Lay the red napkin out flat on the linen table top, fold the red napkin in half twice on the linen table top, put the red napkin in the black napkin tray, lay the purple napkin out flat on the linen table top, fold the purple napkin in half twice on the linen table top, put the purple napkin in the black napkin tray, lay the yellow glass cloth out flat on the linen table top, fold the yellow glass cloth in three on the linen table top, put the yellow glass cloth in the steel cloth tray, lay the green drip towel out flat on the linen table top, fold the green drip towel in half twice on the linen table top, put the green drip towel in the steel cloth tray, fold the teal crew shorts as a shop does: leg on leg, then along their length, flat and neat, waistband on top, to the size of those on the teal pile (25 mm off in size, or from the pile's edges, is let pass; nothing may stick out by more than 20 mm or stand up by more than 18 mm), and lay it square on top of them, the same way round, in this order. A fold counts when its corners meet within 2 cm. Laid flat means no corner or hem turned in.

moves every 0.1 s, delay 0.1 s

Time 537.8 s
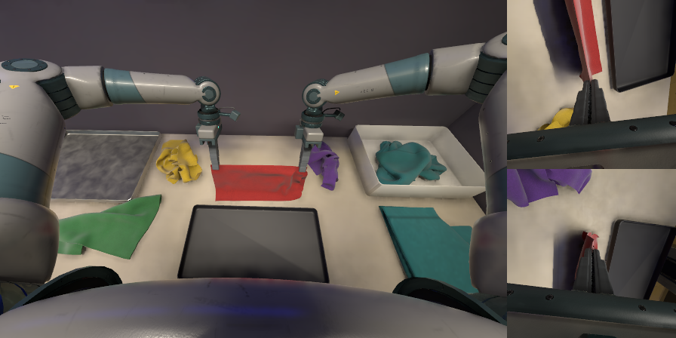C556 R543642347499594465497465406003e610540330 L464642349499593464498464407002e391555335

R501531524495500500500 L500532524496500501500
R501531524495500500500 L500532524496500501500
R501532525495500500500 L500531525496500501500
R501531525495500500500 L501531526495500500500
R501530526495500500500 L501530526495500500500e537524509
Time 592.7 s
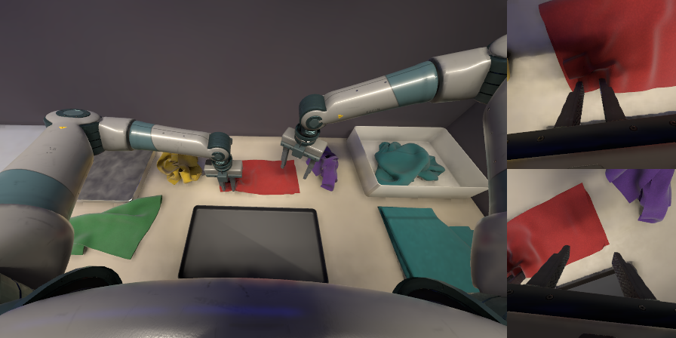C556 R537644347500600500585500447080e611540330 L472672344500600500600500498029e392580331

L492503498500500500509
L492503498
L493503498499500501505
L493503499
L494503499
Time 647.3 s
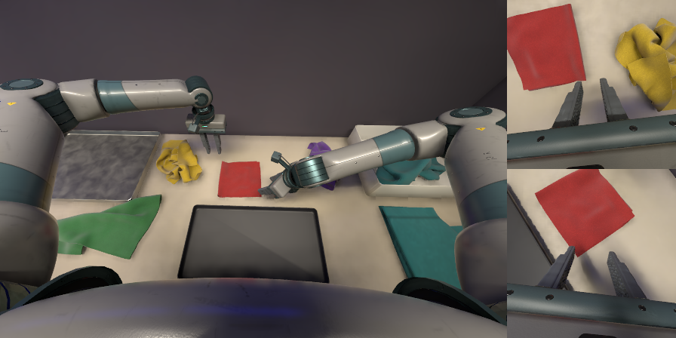C556 R511658339463587533567501574062e616573325 L458646372500600500400500503033e385562331

R476498498490514497497e461498522 L501503498500500500503
R471498498489516496500 L502505498
R468498497488517496500 L503506498500500500503
R467499497487518496500 L504508498
R467499496487518497495 L505509498501499500503
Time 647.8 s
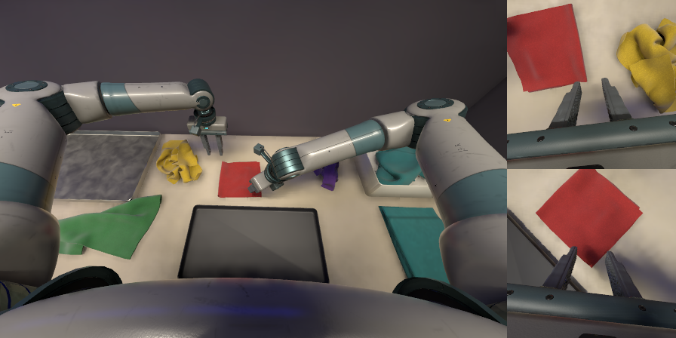C556 R499658339475594525583508555053e597574334 L459649372500600500400500503039e387564332

R467499496487518497500 L505510498
R466499496488518497497 L505510498500500500503
R465499496488518496500 L505511499
R464499496488518496500 L506513499
R463502497489518495500 L506515498
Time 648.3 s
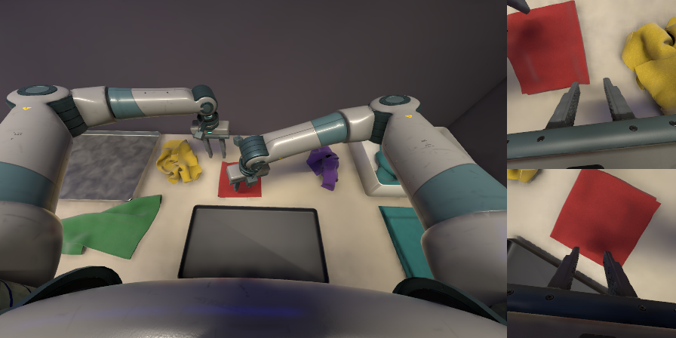C556 R486658338484598514594511533045e582575338 L461653372500600500400500502045e388566332

R463506498490518494500 L506517498
R462512499492518492500 L507519499
R462516499493518492500 L507522499
R467517498494516493500 L507521499
R475515498495512495500 L506517499
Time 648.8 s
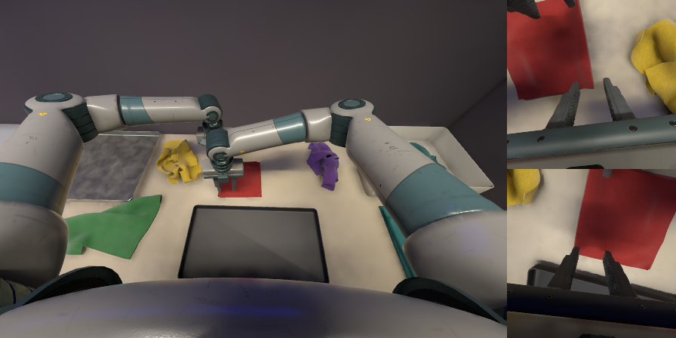C556 R469663337497600502600502504045e555580339 L464662372500600500400500502045e392572333

R485509498497507497500 L505510499
hold
hold
hold
L500499499
hold
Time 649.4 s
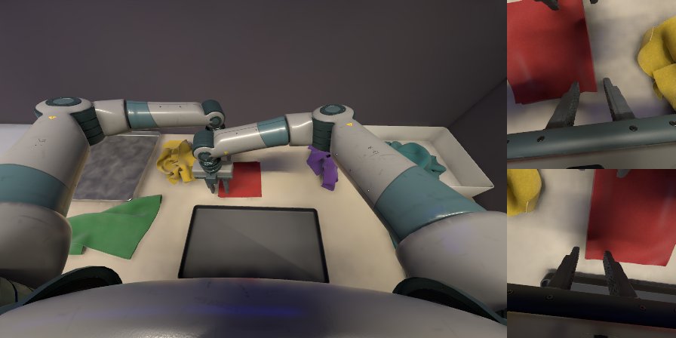C556 R465666337500600499600500498045e549582338 L465665372500600500400500502045e393574333

hold
hold
hold
L500499499
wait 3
R500505499 L501504499
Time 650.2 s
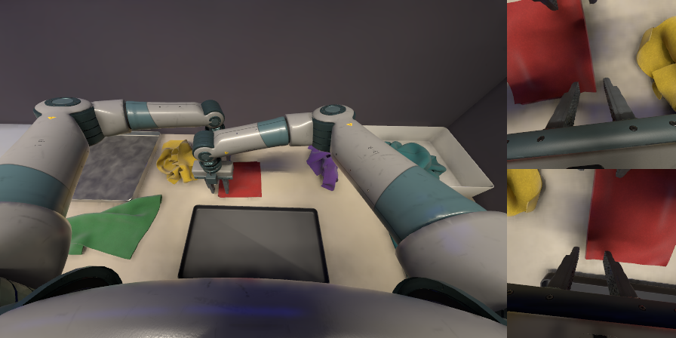C556 R465666337500600500600500498045e549582338 L464665372500600500400500502045e393574333

R500510499 L501510499
R499515499 L501515499
R500515500 L501516499
R500511500 L501511499
hold
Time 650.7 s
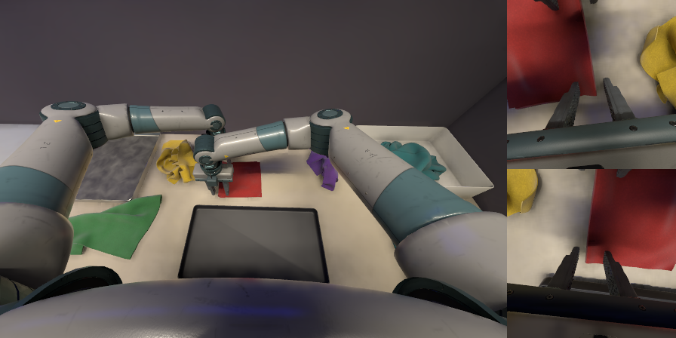C556 R465670337500600499600500498045e548584337 L464670372500600500400500502045e394576333

hold
hold
hold
R502501498500501500493 L502499499501500500494
R503501498500501500487 L504499499501500500488
R504501498 L505499499
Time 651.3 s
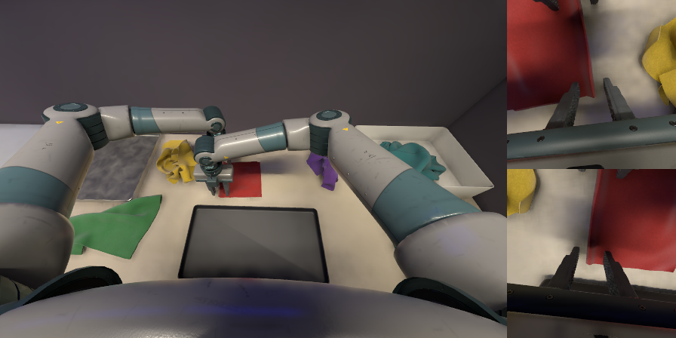C556 R465671337501600500600499498044e548585337 L465671372500600500400500502039e394577333

R505501498500500501494 L506499499500500500493
R506501498 L506499499
R506501498500500501490 L506499499500500500491
R506501498500500500490 L505499499
R507501499500500500493 L505499499500500500495
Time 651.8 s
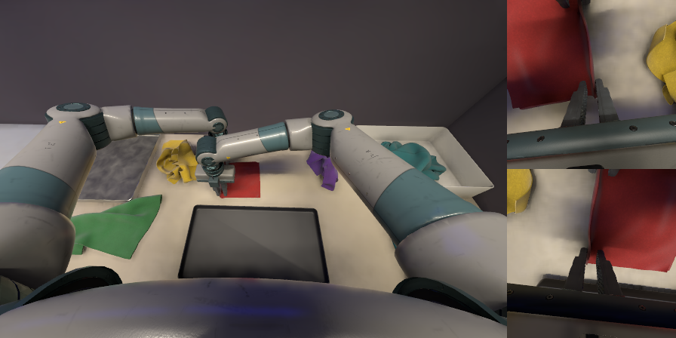C556 R467671337500600500600500497018e549585338 L467671372500600501400500502017e395577333

R507501499 L505499499
R507501499500500500493 L506499499500500500494
R507501498500500500493 L506499499500500500494
R507501498 L506499499e506498503
L505499499
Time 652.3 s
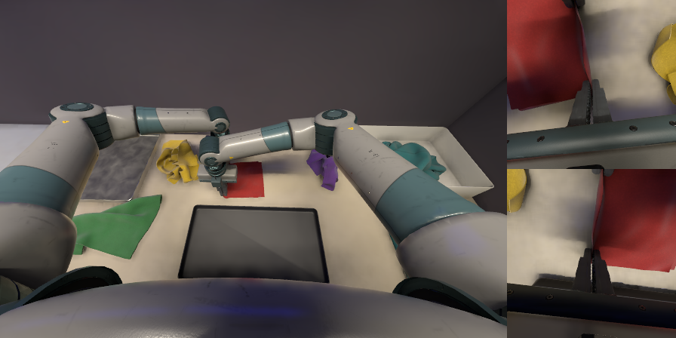C556 R469671337500600500600500497004e551585338 L469671372500600500400500502005e397578334

hold
L502499499500500500490
hold
hold
hold
hold
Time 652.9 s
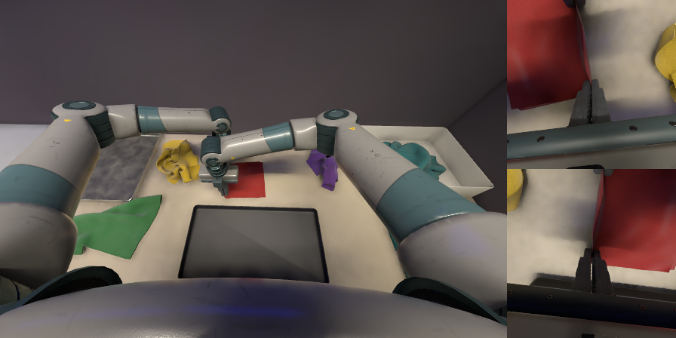C556 R469671337500600500600500497004e552585338 L470671371500600500400500502003e398577334

R503493499 L502492499
R504485499 L504483499
R506472499500500500495 L507470499
R508462499 L510462498
R511456499 L513456498
R513455498 L515455499
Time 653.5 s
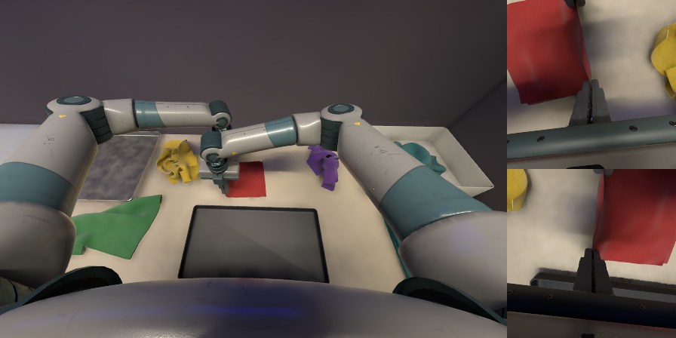C556 R471664337500600500600500497002e554581339 L471664371500600500400500502003e398573335

R516455498 L517455498
R519456499500500500500 L518456498
R521456499 L521457498e515476509
R524457499 L523458498
R525458498 L526459499
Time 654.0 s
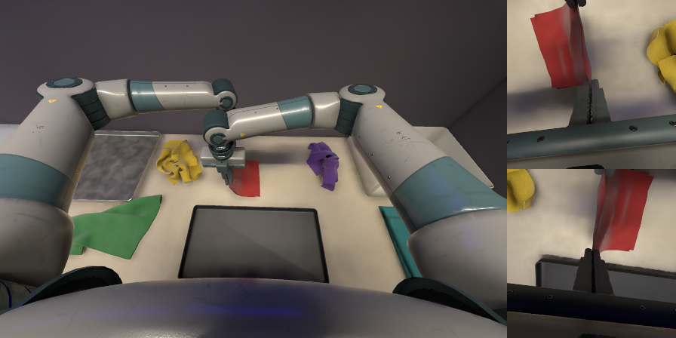C556 R477646337500600500600500497002e561569342 L478646371500600500400500502003e401564338

R528461498 L528461498
R530463498 L530463498
R533465498 L533465498
R536468497 L537468498
R539472497 L539472497
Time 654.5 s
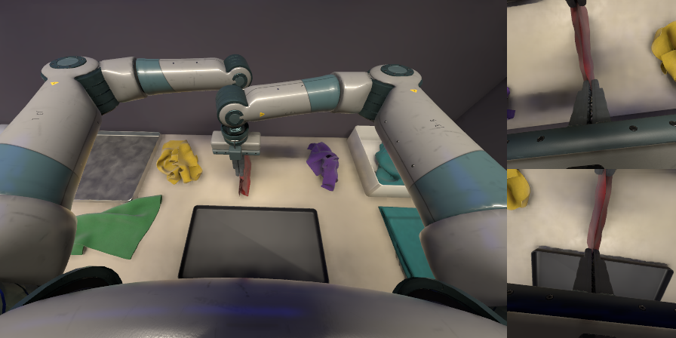C556 R488630337500600500600500497002e573559342 L489630371500600500400500502003e410556342

R542477498 L542476497
R543481498 L543482497e540490508
R538486498 L538487498
R530491498 L531491498
R519495498 L519495498
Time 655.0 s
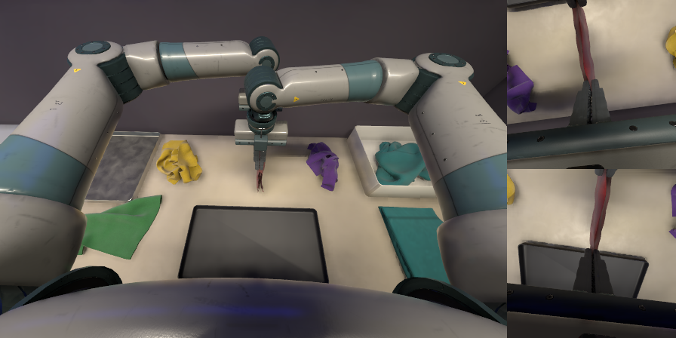C556 R505621336500600500600500497002e589553339 L505621371500600500400500502003e424551345

hold
hold
hold
hold
hold
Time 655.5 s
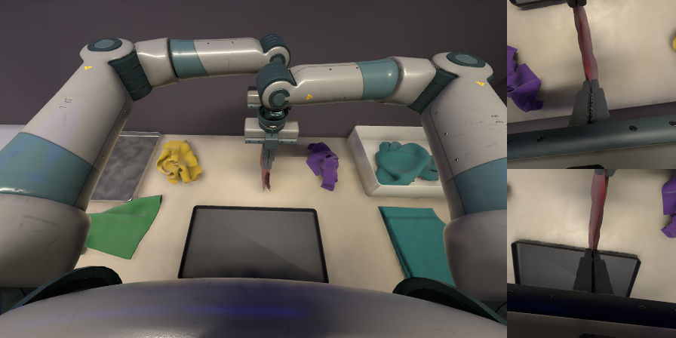C556 R510620336500600500600500497002e594553338 L510620370500600500400500502003e429550346

R499499499
R498499499
hold
hold
hold
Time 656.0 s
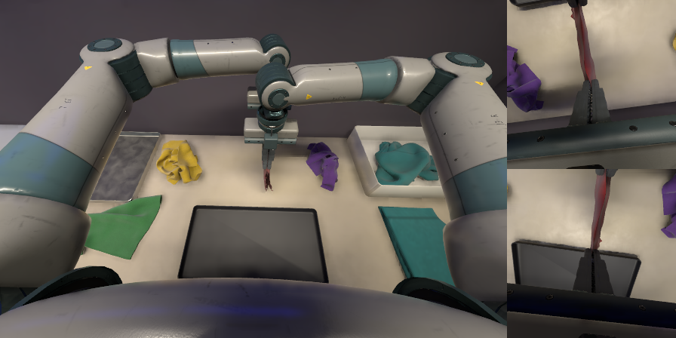C556 R509620336500600500600500497002e593553338 L510620370500600500400500502003e429550346

hold
hold
hold
R507498498 L507497498
R515496498 L515495498
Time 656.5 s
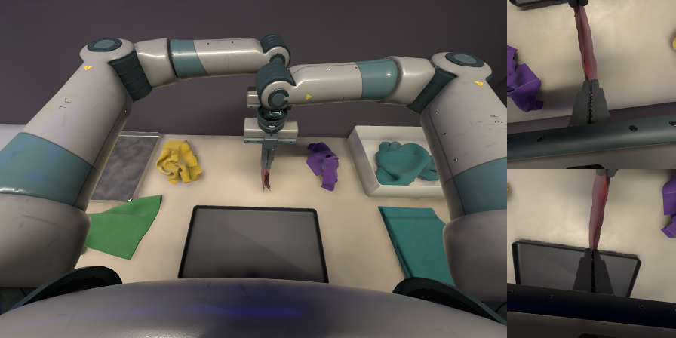C556 R509620336500600500600500497002e593553338 L510620370500600500400500502003e429550346

R527494497 L528493497
R537492497 L537491497
R543491497 L543490496
R544490497 L543490496
R538491497 L537491496
